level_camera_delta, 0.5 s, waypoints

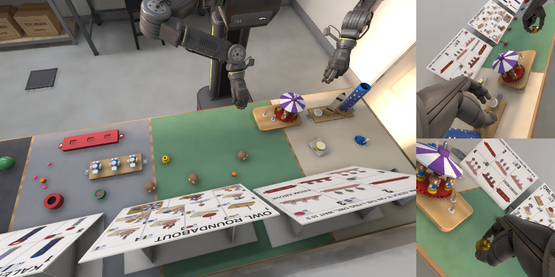R 151 654 539, 0 100 0, 32 0 -95, 11, tips 13 23 104, 13 56 105, 5 38 55, -8 34 49, -18 34 45. L 498 576 626, 0 100 0, 29 0 96, 26, tips 13 -20 105, 20 -58 105, 5 -59 105, -9 -34 55, -18 -34 49. Base. Camera 726, 2 87 50, 100 -3 0

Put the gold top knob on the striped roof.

R638405500499478501489t501507498i501494498m500500500r500500500l500500500 L501500500500500500501t499500500m500500500r500500499l500500500 B500500500
